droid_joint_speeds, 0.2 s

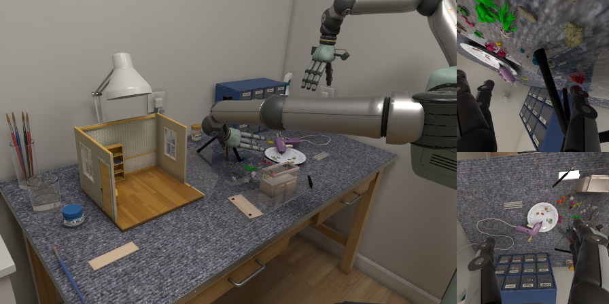R joints 141 15 -131 86 -72 50 60, 565 -146 336, 0 0 -100, 0 100 0, 126, tips 0 -75 145, 23 74 147, 0 74 147, -23 74 147. L joints 80 18 -104 35 -37 55 -21, 738 71 56, 7 -81 -58, 89 32 -33, 126, tips 0 75 145, 23 -103 129, 0 -74 147, -23 -103 129. Torso joints 629. Camera -62 988 573, 63 -66 -41, -70 -71 8

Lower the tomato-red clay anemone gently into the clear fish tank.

[0.00, 0.00, 0.00, 0.00, 0.00, 0.00, 0.00, 0.00, 0.000, 0.000, 0.000, 0.000, 0.000, 0.000, 0.000, 0.000, 0.000, 0.000, 0.000, 0.000, 0.00, -0.02, -0.02, -0.03, 0.01, 0.03, 0.00, 0.00, 0.000, 0.000, 0.000, 0.000, 0.000, 0.000, 0.000, 0.000, 0.000, 0.000, 0.000, 0.000, 0.000]
